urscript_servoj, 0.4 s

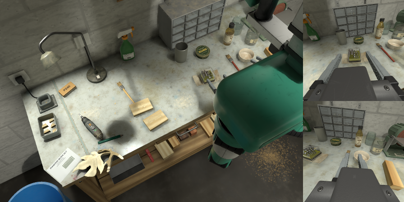R joints 45 -11 108 61 -53 -65, 384 -339 111, 95 4 -30, 4 -100 0, 28. L joints -57 3 96 -57 -53 61, 381 -87 113, 92 -20 -33, -21 -98 0, 80. Torso joints 554. Base. Camera -177 525 1179, 48 -21 -85, -47 -88 -5
servoj([0.7782, -0.1870, 1.8927, 1.0655, -0.9258, -1.1388]) # right
rq_move(166) # right
servoj([-0.9911, 0.0494, 1.6818, -0.9902, -0.9173, 1.0653]) # left
rq_move(1) # left
set_torso([0.554])
set_base([0.000, 0.000, 0.0000])

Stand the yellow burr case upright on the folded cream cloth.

halt
